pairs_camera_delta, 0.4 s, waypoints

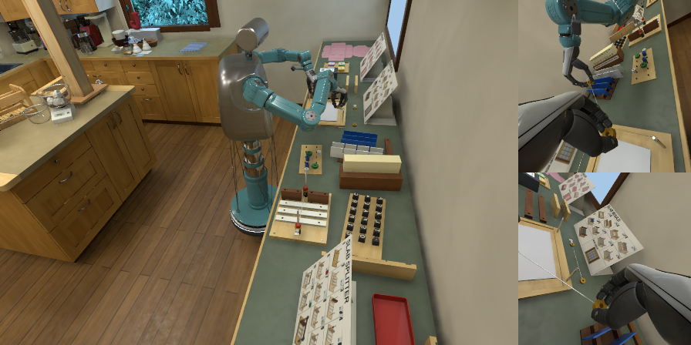R 453 -387 1711, 9 77 63, 92 -31 24, 16, tips 16 31 124, 22 61 125, 4 63 125. L 335 -501 1867, 9 77 63, -53 -50 68, 16, tips 15 -30 124, 21 -61 125, 4 -62 125. Base. Camera 1893, -9 -77 -63

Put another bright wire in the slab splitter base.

R: position x=-31 y=-12 z=+12 rotation rx=+1.1 ry=+8.3 rz=+6.8 grip=-15 thumb thumb_x=+0 thumb_y=+18 thumb_z=-6 index index_x=-1 index_y=-11 index_z=-4 middle middle_x=+0 middle_y=-8 middle_z=-3 | L: position x=+5 y=-26 z=+25 rotation rx=+1.4 ry=+8.0 rz=+6.8 grip=-15 thumb thumb_x=+0 thumb_y=-17 thumb_z=-6 index index_x=+0 index_y=+10 index_z=-4 middle middle_x=+0 middle_y=+11 middle_z=-5 | base forward=+0 left=+0 turn_left=+0.0
